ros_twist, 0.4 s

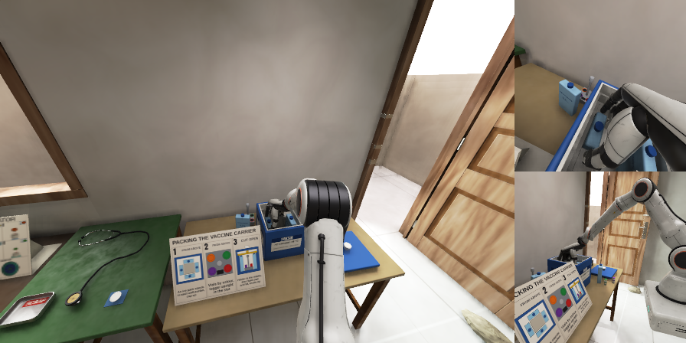R 717 -159 177, 3 26 -97, 100 -10 0, 67, tips 21 6 177, 21 125 178, 9 62 94, -14 59 82, -32 58 74. Base. Camera 29 128 900, 84 -26 -47, -30 -96 0

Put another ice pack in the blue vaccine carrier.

twist: {linear: {x: 0.001, y: 0.000, z: 0.038}, angular: {x: 0.00, y: 0.00, z: -0.01}}
gripper: {position: 0.066}
thumb: {thumb_x: 0.000, thumb_y: 0.004, thumb_z: 0.000}
index: {index_x: 0.000, index_y: 0.000, index_z: 0.000}
middle: {middle_x: 0.000, middle_y: 0.000, middle_z: 0.017}
ring: {ring_x: 0.000, ring_y: -0.001, ring_z: 0.012}
little: {little_x: 0.002, little_y: -0.002, little_z: 0.012}
cmd_vel: {linear: {x: 0.000, y: 0.000}, angular: {z: 0.000}}
